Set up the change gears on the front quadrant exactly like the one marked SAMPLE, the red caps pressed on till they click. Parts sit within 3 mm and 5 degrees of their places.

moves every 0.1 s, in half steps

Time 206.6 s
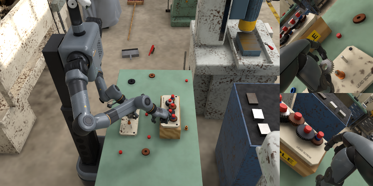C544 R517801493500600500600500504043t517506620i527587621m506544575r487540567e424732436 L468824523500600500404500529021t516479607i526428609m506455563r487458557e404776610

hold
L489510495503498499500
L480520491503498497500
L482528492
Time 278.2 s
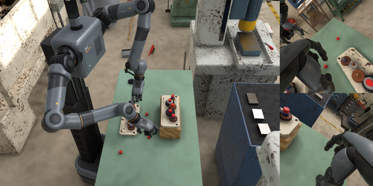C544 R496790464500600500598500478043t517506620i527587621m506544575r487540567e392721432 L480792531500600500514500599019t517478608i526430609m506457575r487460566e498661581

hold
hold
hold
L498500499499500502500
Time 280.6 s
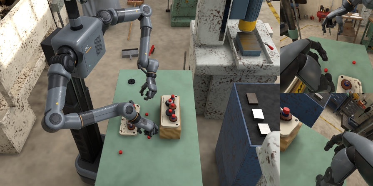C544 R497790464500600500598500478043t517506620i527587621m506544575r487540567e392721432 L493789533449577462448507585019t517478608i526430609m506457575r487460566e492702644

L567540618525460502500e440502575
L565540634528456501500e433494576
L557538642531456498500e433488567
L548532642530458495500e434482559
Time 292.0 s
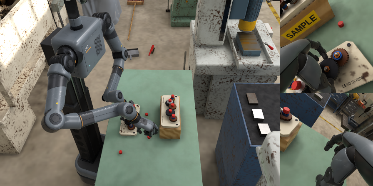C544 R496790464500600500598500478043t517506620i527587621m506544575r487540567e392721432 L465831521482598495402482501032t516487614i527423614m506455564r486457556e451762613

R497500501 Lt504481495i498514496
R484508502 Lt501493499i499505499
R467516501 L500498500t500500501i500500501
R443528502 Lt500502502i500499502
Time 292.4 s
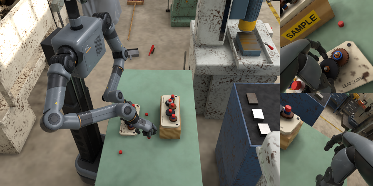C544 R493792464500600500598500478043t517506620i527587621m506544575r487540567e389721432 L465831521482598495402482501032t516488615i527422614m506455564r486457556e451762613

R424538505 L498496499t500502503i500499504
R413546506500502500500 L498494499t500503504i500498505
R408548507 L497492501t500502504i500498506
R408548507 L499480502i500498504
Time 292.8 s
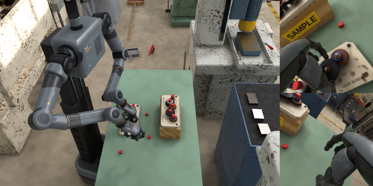C544 R475801465500600500597500477043t517506620i527587621m506544575r487540567e375719434 L465830521482598495402482501037t516491619i527419620m506455564r486457556e451762613

R411550506e442488514 L503466503t500501502
R417556506500502500500e446496519 L515452511502500496500
R427564504 L533450520503500493500t500502500i500498500m500501505r500502504
R449564502 L556466537503502488500t501502499i500497499m500502507r500501505e529484534
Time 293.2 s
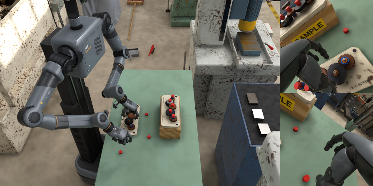C544 R457813466500600500597500477043t517506620i527587621m506544575r487540567e364719438 L468821523484599496401484500039t516492621i527418622m506456564r487458557e453761616

R469560502 L572484550504502486500t501502499i500496499m500501509r500501505e535480545
R487546501 L581494556504502486500t501502499r500501506e532476546
R496530500 L580500553503502488500m500499504r500501505e527476544
R500514500 L567506546503502488500i500499500m500499502r500501504e522478535
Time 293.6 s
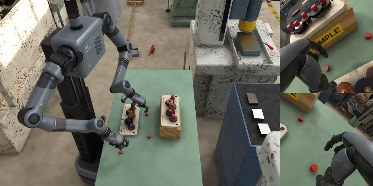C544 R453823466500600500597500477043t517506620i527587621m506544575r487540567e361725442 L485819535494600498400494502042t517494620i527414621m506457573r487460565e460756626

L553508538504502491500r500500502
R498500499 L535510526503502493500m500500501
L520512515
L510508507502500496500
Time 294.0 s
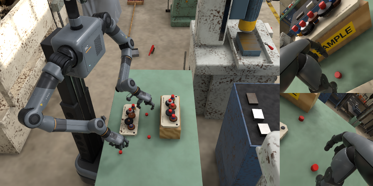C544 R453823466500600500597500477043t517506620i527587621m506544575r487540567e361725443 L493821541499600500400499503043t517494620i527413621m506456575r487460566e462753630

L504504502501500498500
hold
hold
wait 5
Li500499501m500500501
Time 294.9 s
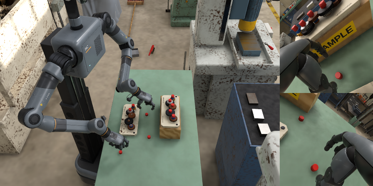C544 R453823466500600500597500477043t517506620i527587621m506544575r487540567e361725443 L494822541500600500400500503043t517494620i527413621m506456575r487460566e462753630

Lt500505502i500494502m500499511
Lt500510503i501487503m500485534
Lt500516503i501484502m500463546
Lt500514500i501491501m500442537
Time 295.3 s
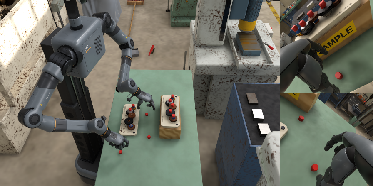C544 R453823466500600500597500477043t517506620i527587621m506544575r487540567e361725443 L494822541500600500400500503075t517507623i529397624m506435617r487460566e462753630

Li500496500m500455517
Li500498499m500472502
Lm500488499
hold
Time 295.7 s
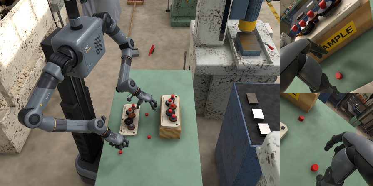C544 R453823466500600500597500477043t517506620i527587621m506544575r487540567e361725443 L494822541500600500400500503096t517512622i529398625m506395625r487460566e462753630

Lm500496500
hold
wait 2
L500506500t500489502i500501500m500503500
L500514500t500484502i499507500m500509500
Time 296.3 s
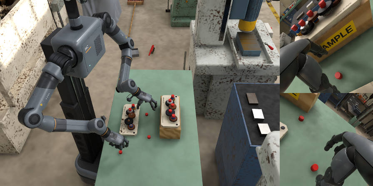C544 R453823466500600500597500477043t517506620i527587621m506544575r487540567e361725443 L494823541500600500400500503094t517508623i528401626m506394625r487460566e462753629

L500520500t500482502i499509500m500512500
L499522502t500486501i499508499m500511500
L499522502t500487500i499507499m500512500
L499520502t500488500i499509500m500512500
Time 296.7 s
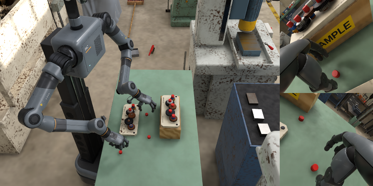C544 R453823466500600500597500477043t517506620i527587621m506544575r487540567e361725443 L494827541500600501400500503062t517489624i527411625m506409625r487460566e461754628

L500520500t500488500i499510500m500512500
L500524500t500496500i499511500m500512500
L501530498t500498500i499510500m500512500
L500536500t500498500i500505500m500505500e500504489
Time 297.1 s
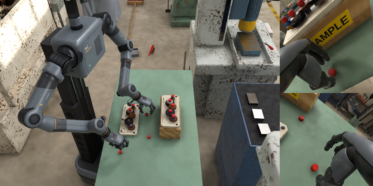C544 R453823466500600500597500477043t517506620i527587621m506544575r487540567e361725443 L494833541500600501400500503041t517482624i526424625m506424625r487460566e460755627

L500534500i500504500m500504500e502502490
L502526501t500497499i500503499m500502499
L500514500t501489498i499508499m500507499r500500498
Lt500499500i500501500m500501500r500500501
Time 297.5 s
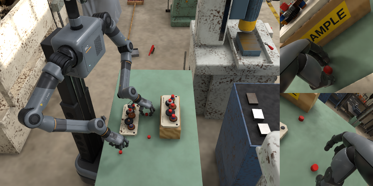C544 R453823466500600500597500477043t517506620i527587621m506544575r487540567e361725443 L494838541500600500400500503029t517475623i526430624m506429624r487460566e460756625

Lt500502500r500500501
Li500496501
Li500497500
Li500497500
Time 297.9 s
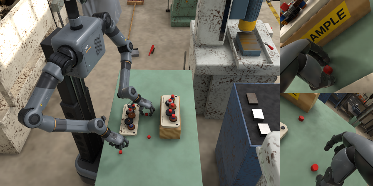C544 R453823466500600500597500477043t517506620i527587621m506544575r487540567e361725443 L494838541500600500400500503036t517479623i526427625m506427625r487460567e460756625

hold
L502500501i500499500
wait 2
Li500501500
hold
L500502500t500496501i500505500m500505500
Li500505500
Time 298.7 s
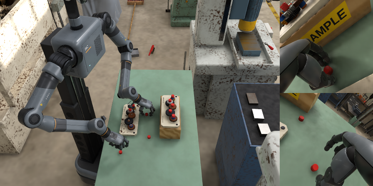C544 R453823466500600500597500477043t517506620i527587621m506544575r487540567e361725443 L494838541500600500400500503033t517478624i526428625m506429625r487460567e460756625

Lt500496500i499505500m500505500
Lt500494500i499506500m500505500
Lt500494500i499505500m500505500
Li499506500m500505500
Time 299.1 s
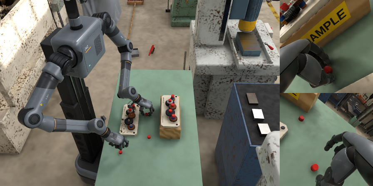C544 R453823466500600500597500477043t517506620i527587621m506544575r487540567e361725443 L494838541500600500400500503023t516474624i525435625m506436625r487460567e460756625

Lt500494500i499506500m500505500
Lt500493499i499506500m500505500
L502500501t500492499i499506500m500505500
L501498503t501497500i499506500m500503500
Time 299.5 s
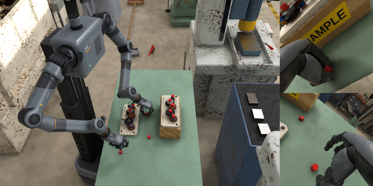C544 R453823466500600500597500477043t517506620i527587621m506544575r487540567e361725443 L494838541500600500400500503014t516470624i525440626m506440625r487460567e460756625

L500486500t502485496i499508497m500507497r500500498
L500470500t504470488i499514493m500513492r500500497
L493448497t505464484i499516492m500515491
L476428494499500497500r500500497e502494516
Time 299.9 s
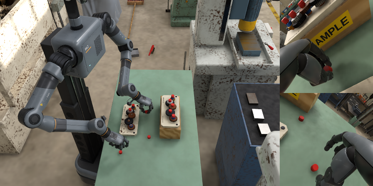C544 R453823466500600500597500477043t517506620i527587621m506544575r487540567e361725443 L493829541500600500400500503010t516467623i525442624m506441624r487460564e460755627

L453428487500500496500t505465484i498519492m500517491r500500497e495500507
L423448476500500496500t505463482i498521491m500519490r500500497e479514489
L408474470502500496500r500500497e469522476
L415494470502500496500r500500497
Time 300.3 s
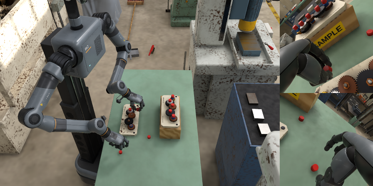C544 R453823466500600500597500477043t517506620i527587621m506544575r487540567e361725443 L477820536504600500400504503009t515467623i524442625m506441624r487460560e457757626

L434506476
L456514486r500499497
L477512492
L492508499
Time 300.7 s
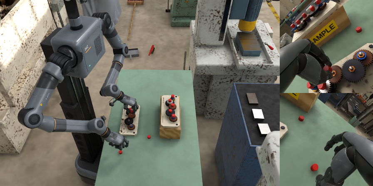C544 R453823466500600500597500477043t517506620i527587621m506544575r487540567e361725443 L469822533504600500400504503009t515467623i524442625m506441624r487459557e452760622

Lt507463482r500499499
hold
hold
Rt500499501i500501501m500500501
Rt500495502i500506502m500501511
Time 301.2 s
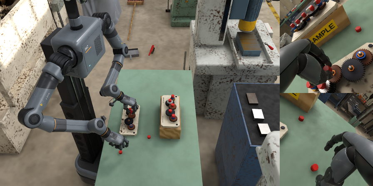C544 R453823466500600500597500477044t516506620i527588622m506544576r487540567e361725443 L469822533504600500400504503009t515467623i524442625m506441624r487458557e452760622

Rt500489503i501513503m500515534
Rt501486502i501516502m500537546
Rt501487501i501509501m500558537
Ri500504500m500545517
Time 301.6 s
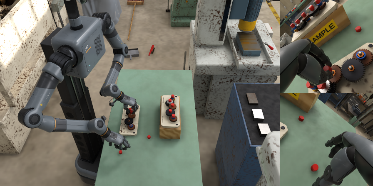C544 R453823466500600500597500477089t517490623i529603624m506588625r487540567e361725443 L469822533504600500400504503009t515467623i524442625m506441624r487458557e452760622

Rt500496499i500502499m500528501
Rm500512499
hold
Rt500499500
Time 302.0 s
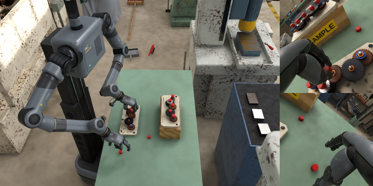C544 R453823466500600500597500477096t517488622i529603625m506606625r487540567e361725443 L469822533504600500400504503009t515467623i524442625m506441624r487458557e452760622

hold
hold
R500506500t500502501i500501500m500499500 L499506497503500497500t508463482r500499500
R503512499t500507502i500495500m500493500 L500514496506500496500
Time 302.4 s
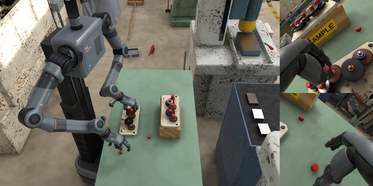C544 R453824466500600500597500477096t517488622i529603625m506606625r487540567e361726443 L469823533505600502400505503009t516467623i524442625m506441624r486457557e451760621

R503514499t500511502i499490500m500488500 L499520497
R500514500t500514501i499489500m500488500 L500522500
R499516502i499490500m500488500 L499522502
R499516502i499489500m500488500 L500520500
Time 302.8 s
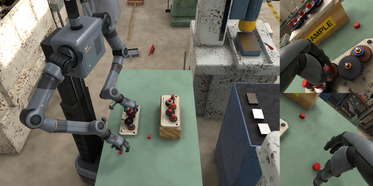C544 R453827466500600500597500477075t517501625i528591625m506593625r487540567e361728444 L469827533506600503400506503009t516467623i524442625m506441624r486457557e451761619

R500516500i499489500m500488500
R501518498t500502498i499490500m500488500 L500512500
R503526497t500508500i499490500m500488500 L500508500
R503532499t500511500i500495500m500495500 L500504500
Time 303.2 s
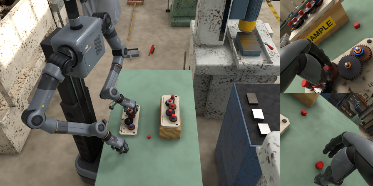C544 R453832466500600500597500477052t517508624i526576625m506576625r487540567e361731446 L469827533506600503400506503009t516467623i524442625m506441624r486457557e450761619

R501534498t499511500i500496500m500495500 L500502500
R500530500t500510500 Le508498497
R500518500t500501499i500497499m500497499
Rt501507499i500494499m500494499r500500498
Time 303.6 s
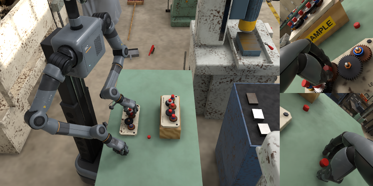C544 R453837466500600500597500477039t517517624i526573625m506573624r487540566e362736449 L469827533506600503400506503009t516467623i524442625m506441624r486457557e451761619

Rt500503500i500499500m500499500r500500501
R500500500t500507500i500498500m500498500r500500499
Rt499500500i500503500m500503500r500500501
Ri500502500m500502500
hold
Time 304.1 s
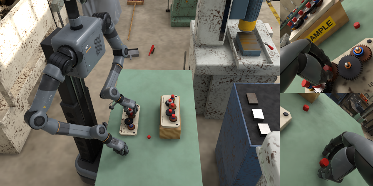C544 R453837466500600500597500477035t517521623i526572624m506572624r487540566e362736450 L469827533506600503400506503009t516467623i524442625m506441624r486457557e452761619

R502502501
hold
hold
hold
R500500500t500505500i500495500m500496500 Lt503480493i499511496m500510495
